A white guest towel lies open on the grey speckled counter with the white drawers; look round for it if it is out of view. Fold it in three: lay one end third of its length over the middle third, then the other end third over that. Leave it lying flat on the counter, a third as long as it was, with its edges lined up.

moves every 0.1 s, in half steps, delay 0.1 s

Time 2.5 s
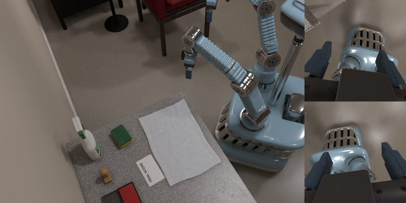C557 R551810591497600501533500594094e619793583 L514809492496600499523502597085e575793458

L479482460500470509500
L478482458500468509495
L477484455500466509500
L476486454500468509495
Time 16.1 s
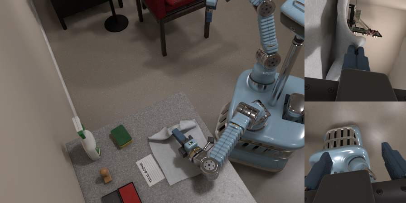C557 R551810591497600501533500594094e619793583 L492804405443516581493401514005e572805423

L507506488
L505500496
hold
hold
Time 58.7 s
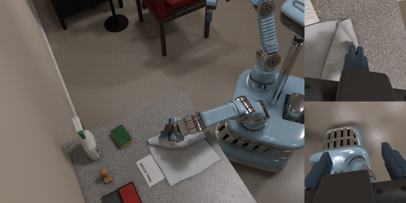C557 R551810591497600501533500594094e620793583 L479806403442578522503475597002e567804429

L489488471516482509500
L489490471516482509500
L490490473517482507500
L491492472517484507500
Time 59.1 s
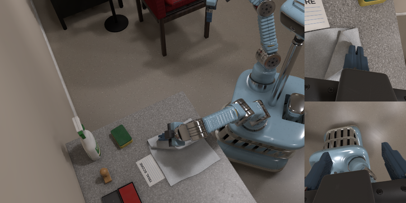C557 R551810591497600501533500594094e620793583 L476805397435573523493465593002e566806426

L491494472515484506500
L492498470515484506500
L493500468515482506500
L493502468518484505500
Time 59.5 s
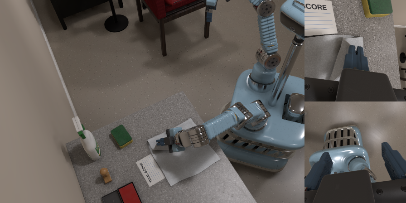C557 R551810591497600501533500594094e620793583 L475805392430568523485455588002e565808424

L492504466518484505500
L493506468516484504500
L495506469515484506500
L496508475513486505500
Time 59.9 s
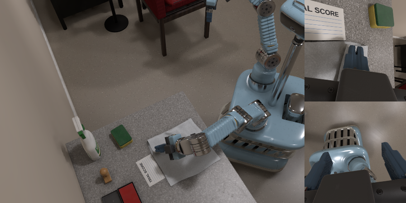C557 R551810591497600501533500594094e620793583 L473806386426564523479446581002e565810421

L498508476513490505500
L499508478511492504500
L499508481510494503500
L498510483508496502500
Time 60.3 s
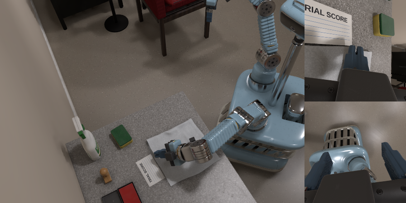C557 R551810591497600501533500594094e620793583 L472809380423559523474438574002e566811419

L498510487508496502500
L498512487506498501500
L499512490504500500500
L500508493
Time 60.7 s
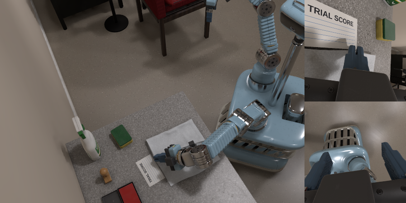C557 R551810591497600501533500594094e620793583 L471812378422557524473434571002e565812418

L501502498502500501500
hold
hold
hold
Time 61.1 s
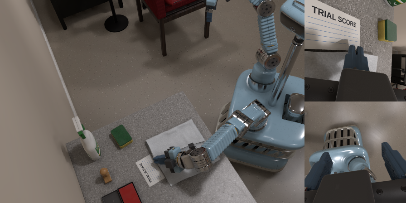C557 R551810591497600501533500594094e620793583 L471813377422557525474434570002e566813417

hold
L504498500
L506502501
L508504502
L507502504
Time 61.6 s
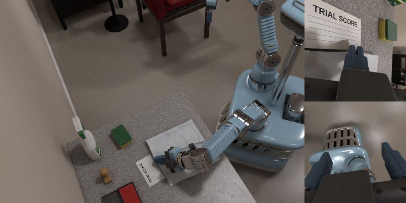C557 R551810591497600501533500594094e620793583 L471813377422557525474433570002e566812418

L507500504
L503498502
hold
hold
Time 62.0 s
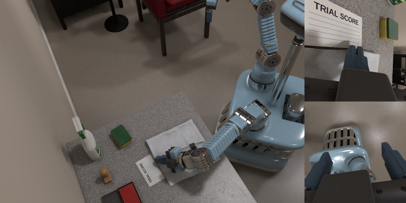C557 R551810591497600501533500594094e620793583 L472814377422557525474434570002e568810419

hold
L503496502500500500515
L503494502500500500507
hold
hold
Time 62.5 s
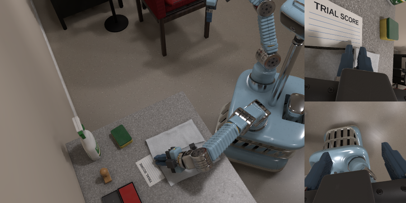C557 R551810591497600501533500594094e620793583 L472814377422557525474434570009e568810419

L503494499500500500509
L505490499
L511486497500500500510
L515484495498498499500
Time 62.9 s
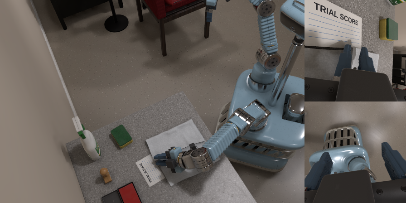C557 R551810591497600501533500594094e620793583 L472813377422557525474434570022e567811418

L519480495497496498500
L523476492494494499500
L521476496
hold
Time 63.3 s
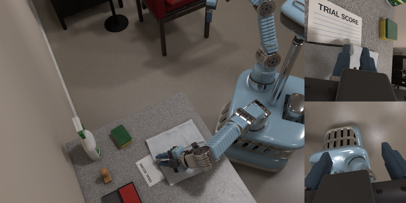C557 R551810591497600501533500594094e620793583 L476810376422558521471436571022e569809419

L504494500498498499505
hold
hold
L504496500500500500497
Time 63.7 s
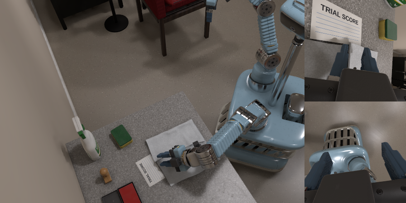C557 R551810591497600501533500594094e620793583 L476809375422559520470436571027e569809419

hold
hold
L502496501
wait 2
L514486499497496498500
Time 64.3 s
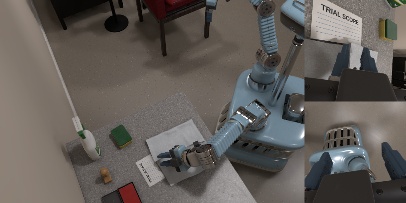C557 R551810591497600501533500594094e620793583 L476809375422559520470436571024e569809419

L530478496491492495504
L539470497488488493500
L540474498488488493505
L540480498489488491500
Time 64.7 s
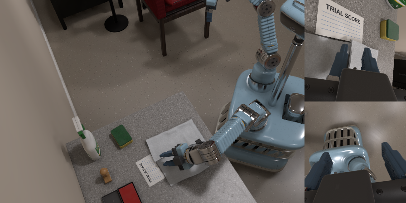C557 R551810591497600501533500594094e620793583 L480807375423562514466440572028e572806422

L543486497490488490500
L546490496489486487500
L548492497490486485503
L550494497491486483500
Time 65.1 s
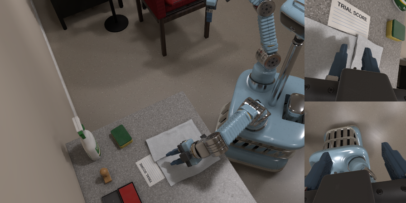C557 R551810591497600501533500594094e619793583 L489804374427568502454449573033e580800428

L552496498494486483500
L555498497495484481500
L556498500498484480500
L556498500499484478500
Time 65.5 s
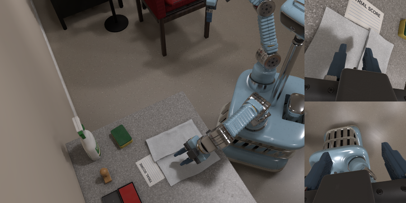C557 R551810591497600501533500594094e619793583 L497804373434575493444457571033e584797430

L555498501499484478503
L552498502501486478500
L554498503503486479500
L550498501504486481500
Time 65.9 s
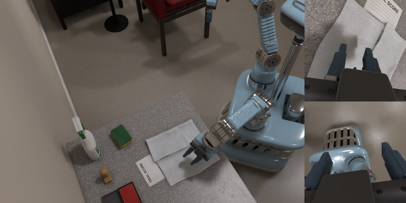C557 R551810591497600501533500594094e619793583 L508804373447584486430467564033e586796432

L549500503504486481500
L544500504504486481500
L542500503505488482500
L539500504506488485500
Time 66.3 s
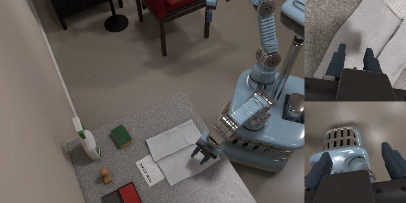C557 R551810591497600501533500594094e619793583 L517805373459590484421474556036e587796432

L539502504506488485500
L537504503506488485500
L537504503506488485500
L535508504508488486500
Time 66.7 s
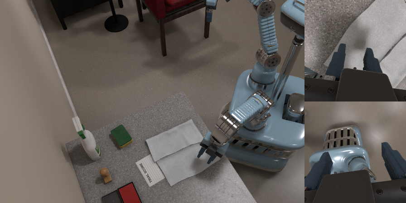C557 R551810591497600501533500594094e619793583 L524806373469594484415480549036e586796432

L535510504508490486500
L535512504509490489500
L532512504509490489500
L531512506509490489500
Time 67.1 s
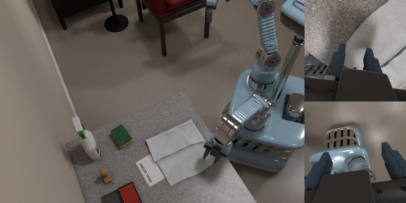C557 R551810591497600501533500594094e619793583 L530809374478597488410485542036e587796432

L529514505509490489500
L529514505510492490500
L527512506509492492500
L516508504
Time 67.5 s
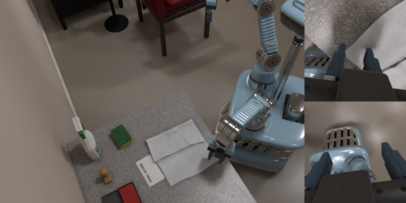C557 R551810591497600501533500594094e619793583 L535812375485599493407489535036e588796432

L508502502
hold
hold
hold
L502500504
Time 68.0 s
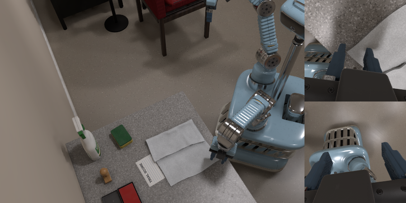C557 R551810591497600501533500594094e619793583 L537813375487599494406490534036e588796432

L502504504503500499500
L504508505
L506512506505498499500
L507514508
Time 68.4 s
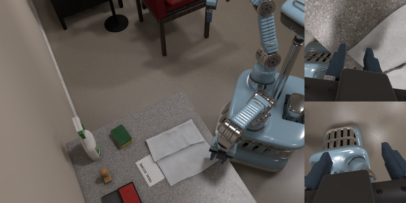C557 R551810591497600501533500594094e619793583 L537814375488599495406490534036e589795432

L507516508505498499500
L505516507
L503516506505500499500
L504510505
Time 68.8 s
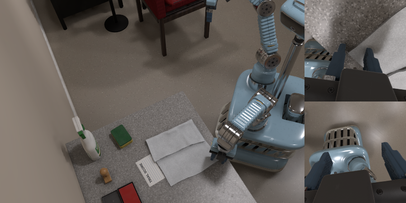C557 R551810591497600501533500594094e619793583 L537818377488599498406490532036e591795433

L507506504503500499500
L505504503
hold
hold
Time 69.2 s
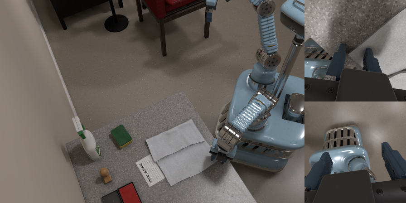C557 R551810591497600501533500594094e619793583 L538819377489599499406490533035e591795433

L505502503
L504500505503498499496
hold
L499500506500500500496
L496500507500500500500
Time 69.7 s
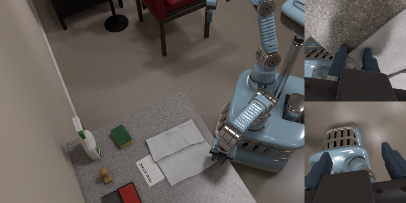C557 R551810591497600501533500594094e619793583 L538819377490599499406490532027e591795433

L494498506500500500496
L494498506502500501500
L496498502501500503496
L496498502
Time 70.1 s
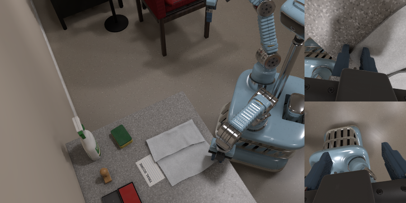C557 R551810591497600501533500594094e619793583 L537819378490599500406490532019e591795433

L496496502500500500496
L496496502
L496496502
hold
